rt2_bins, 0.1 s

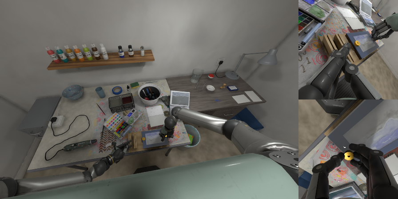R 399 -188 48, 0 0 -100, 57 82 0, 18, tips 0 -17 144, 23 11 144, 0 19 147, -23 11 145. L 360 100 75, 56 -69 -46, -54 -72 43, 0, tips 0 -22 142, 23 -3 154, 0 -34 158, -23 -9 155. Base. Head -9 52. Camera 127 -12 888, 61 -9 -78, -15 -99 0

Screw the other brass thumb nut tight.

0 128 128 128 128 129 86 248 128 128 128 128 128 128 128 128 128 128 128 128 128 128 128 128 128 128 255 128 128 128 128 128 128 128 128 128 128 128 128 128 128 128 128 128
